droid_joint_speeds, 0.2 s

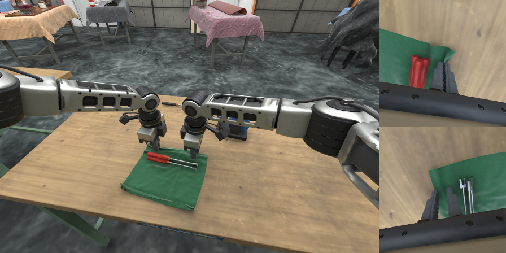R joints 77 8 -95 71 80 -79 -14, 480 3 868, 0 0 -100, -98 21 0, 17. L joints 89 26 -114 78 94 -66 -51, 507 146 863, 0 0 -100, 98 -20 0, 2. Torso joints 447. Base. Camera 123 4 1325, 73 3 -68, 5 -100 0

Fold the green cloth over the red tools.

[-0.02, -0.01, -0.01, -0.03, -0.01, 0.02, -0.01, 0.84, 0.00, 0.00, 0.00, 0.00, 0.00, 0.00, 0.00, 1.00, 0.000, 0.000, 0.000, 0.00]
